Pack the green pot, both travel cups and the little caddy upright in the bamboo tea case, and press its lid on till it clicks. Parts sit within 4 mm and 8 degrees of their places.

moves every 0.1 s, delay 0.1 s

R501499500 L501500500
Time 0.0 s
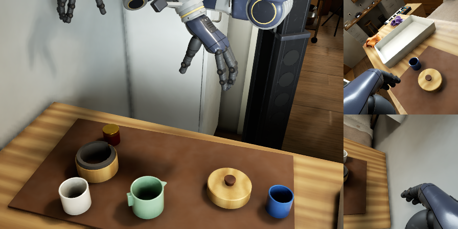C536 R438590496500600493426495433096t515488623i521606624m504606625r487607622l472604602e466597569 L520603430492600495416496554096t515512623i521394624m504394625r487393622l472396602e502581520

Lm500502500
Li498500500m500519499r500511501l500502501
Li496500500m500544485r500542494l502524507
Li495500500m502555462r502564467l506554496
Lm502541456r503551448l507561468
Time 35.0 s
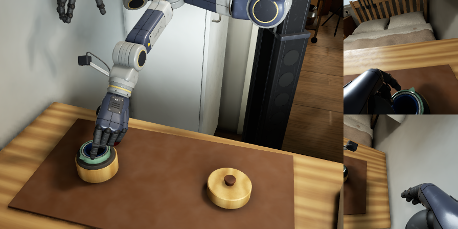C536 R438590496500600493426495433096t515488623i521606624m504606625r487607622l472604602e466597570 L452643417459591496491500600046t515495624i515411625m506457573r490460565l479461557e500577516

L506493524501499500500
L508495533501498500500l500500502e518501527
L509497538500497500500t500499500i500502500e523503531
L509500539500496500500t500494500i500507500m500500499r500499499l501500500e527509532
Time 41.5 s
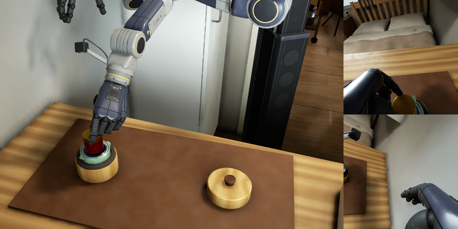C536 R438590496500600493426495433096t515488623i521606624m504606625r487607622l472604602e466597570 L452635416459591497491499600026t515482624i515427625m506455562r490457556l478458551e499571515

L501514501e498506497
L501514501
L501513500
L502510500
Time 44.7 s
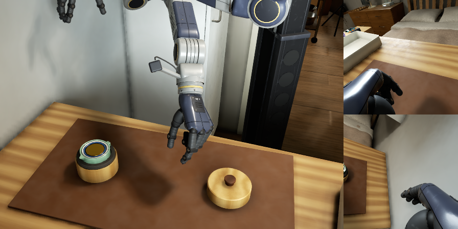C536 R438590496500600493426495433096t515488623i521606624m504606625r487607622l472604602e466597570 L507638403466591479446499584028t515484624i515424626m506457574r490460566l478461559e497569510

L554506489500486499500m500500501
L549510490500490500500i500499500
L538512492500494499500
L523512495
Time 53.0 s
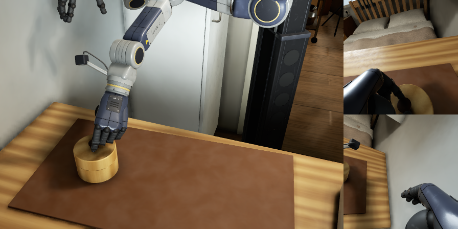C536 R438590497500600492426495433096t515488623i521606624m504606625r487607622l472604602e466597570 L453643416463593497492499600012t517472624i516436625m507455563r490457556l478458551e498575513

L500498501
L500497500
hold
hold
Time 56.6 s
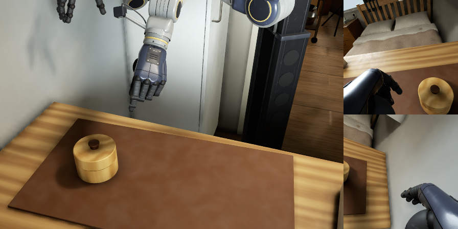C536 R438590496500600493426495433096t515488623i521606624m504606625r487607622l472604602e466597570 L476618430464593498492499600032t515486624i515421626m507457574r490460566l479461559e513566533

hold
hold
hold
hold
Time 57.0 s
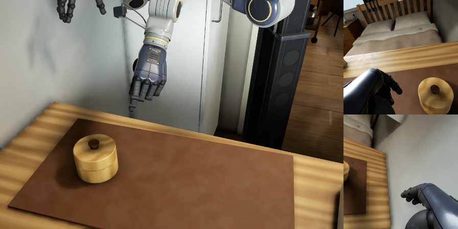C536 R438590496500600493426495433096t515488623i521606624m504606625r487607622l472604602e466597570 L476618430464593498492499600032t515486624i515421626m507457574r490460566l479461559e513566533

done
